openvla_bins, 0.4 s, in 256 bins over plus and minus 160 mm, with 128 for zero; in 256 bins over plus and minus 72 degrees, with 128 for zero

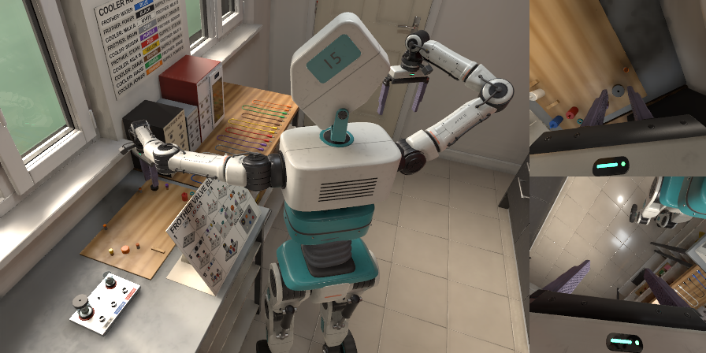R 497 -251 1453, -3 76 65, -98 10 -16, 128. L -478 16 1643, -2 77 64, -74 -44 50, 46. Base. Camera 1156, 3 -76 -65

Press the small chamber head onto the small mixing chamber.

128 128 128 128 128 128 255 128 136 139 128 132 130 92 128 128 128
